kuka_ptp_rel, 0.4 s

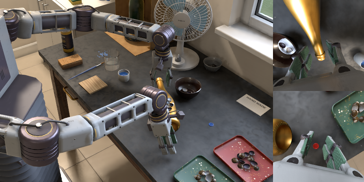R joints 85 7 -95 58 -106 72 -125, 737 24 33, 29 0 -96, 0 -100 0, 40. L joints 71 49 -67 76 76 -95 -51, 666 373 62, -1 0 -100, -97 -26 0, 56. Torso joints 230. Camera 751 -823 984, -12 76 -64, 99 16 0

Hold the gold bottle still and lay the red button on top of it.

R: PTP_REL {A1 -0.35, A2 -0.12, A3 -0.18, A4 -0.24, A5 -0.17, A6 -0.37, A7 0.01}
L: PTP_REL {A1 -0.59, A2 -0.14, A3 -0.09, A4 -0.19, A5 -0.27, A6 0.66, A7 -0.05}
